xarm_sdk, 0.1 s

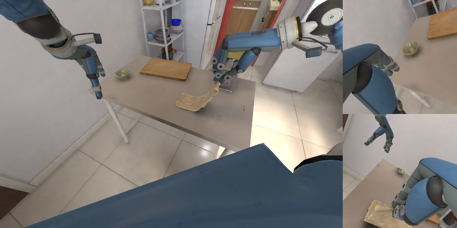R 494 -384 219, 21 21 -96, 68 67 30, 0, tips 27 58 199, 38 79 199, 7 79 199, -22 81 194. L 697 135 167, 0 0 -100, -100 0 0, 154, tips 26 17 196, 37 -167 198, 7 -168 200, -22 -169 194. Camera 92 -29 522, 63 -21 -74, -32 -95 0
right.set_servo_cartesian([493.6, -384.5, 219.1, 162.8, 0.1, 134.2])
right.set_gripper_position(0)
right.move_thumb(26.9, 58.4, 198.6)
right.move_index(38.2, 78.8, 199.3)
right.move_middle(6.8, 78.9, 199.0)
right.move_ring(-22.0, 81.1, 194.0)
left.set_servo_cartesian([697.1, 135.3, 167.0, 179.9, 0.1, -90.0])
left.set_gripper_position(850)
left.move_thumb(26.4, 17.3, 196.4)
left.move_index(37.1, -167.1, 198.5)
left.move_middle(7.1, -167.7, 199.6)
left.move_ring(-22.1, -168.5, 193.7)

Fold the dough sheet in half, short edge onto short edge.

right.set_servo_cartesian([494.4, -384.8, 218.5, 163.0, 0.1, 134.5])
right.move_thumb(29.4, 87.6, 187.9)
right.move_index(36.2, 64.1, 193.2)
right.move_middle(8.1, 72.8, 195.9)
right.move_ring(-22.0, 81.5, 194.0)
left.set_servo_cartesian([697.1, 135.5, 166.9, 179.9, 0.1, -90.0])
